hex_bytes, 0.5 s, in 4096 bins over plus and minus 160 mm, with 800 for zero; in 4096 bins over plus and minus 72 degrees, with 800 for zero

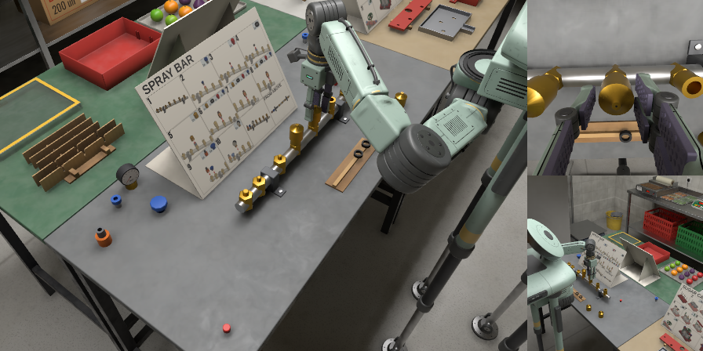R 131 716 862, 0 100 0, 61 0 79, 41. Base. Camera 830, 0 75 67, 100 0 0

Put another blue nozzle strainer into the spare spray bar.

9089885C68038007ACA95800800800
